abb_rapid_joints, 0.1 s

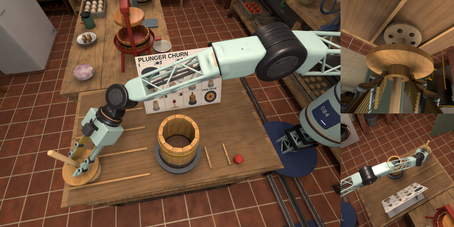R joints 3 77 35 59 33 -76, 1361 90 958, 70 43 -57, -53 85 0, 46. Torso joints 155. Camera 1009 291 1593, -6 -50 -86, -99 16 -2
MoveAbsJ [2.9,77.1,34.7,58.9,33.0,-76.0], vmax, fine, tool0;
g_MoveTo 45.7;
Set_torso [155.0];

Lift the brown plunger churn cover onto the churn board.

MoveAbsJ [3.0,75.8,34.6,57.2,33.9,-73.9], vmax, fine, tool0;
g_MoveTo 36.1;
